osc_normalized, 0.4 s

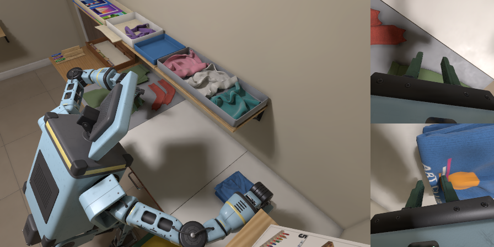R 589 -627 833, 22 -11 -97, 2 99 -11, 37. L 493 252 881, 21 -14 -97, -92 -35 -15, 40. Base. Camera 77 -658 1831, 44 49 -75, 77 -64 3

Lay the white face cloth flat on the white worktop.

[-0.009, -0.001, 0.105, -0.121, 0.004, -0.011, 0.32, 0.000, 0.000, 0.000, 0.000, 0.000, 0.000, 0.28, 0.000, 0.000, 0.000]
